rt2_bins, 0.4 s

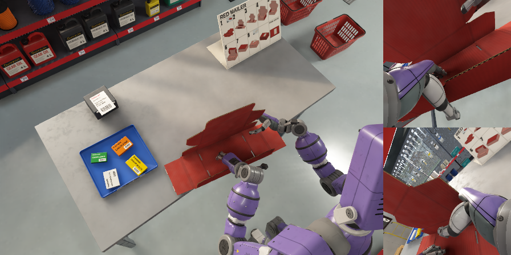R 527 -93 126, 18 97 -17, 97 -21 -13, 52, tips 15 13 124, 21 81 125, 4 81 125, -13 82 122. L 443 57 17, 0 1 -100, -100 4 0, 96, tips 15 8 123, 21 -106 124, 4 -107 125, -13 -107 122. Base. Camera 266 486 1235, 32 -29 -90, -58 -81 6

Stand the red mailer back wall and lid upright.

0 120 130 127 127 120 129 117 128 128 128 128 128 128 128 128 128 129 127 128 128 128 128 128 128 128 0 128 128 128 128 128 128 128 128 128 128 128 128 128 128 128
